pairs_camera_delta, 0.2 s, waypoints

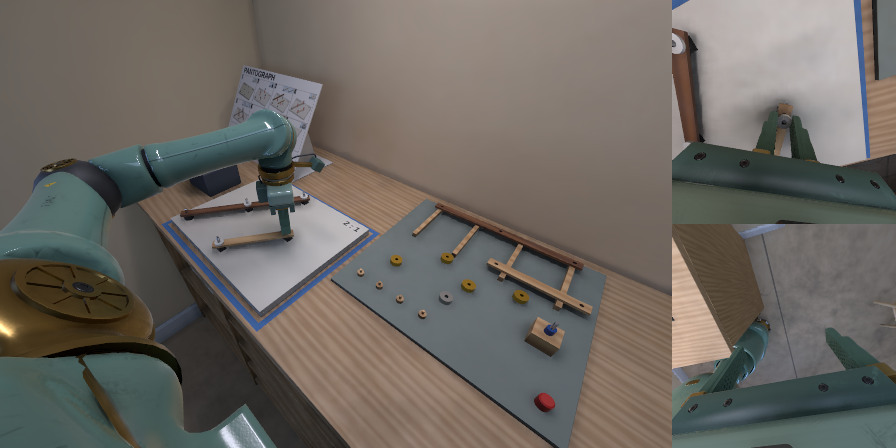R 536 291 -22, 0 77 63, 73 44 -53, 110. L -115 3 627, 0 77 64, 22 62 -75, 18. Base. Camera 1309, 0 -77 -63

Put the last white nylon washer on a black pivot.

L: position x=+0 y=+3 z=+3 grip=-18 | base forward=+0 left=+0 turn_left=+0.0
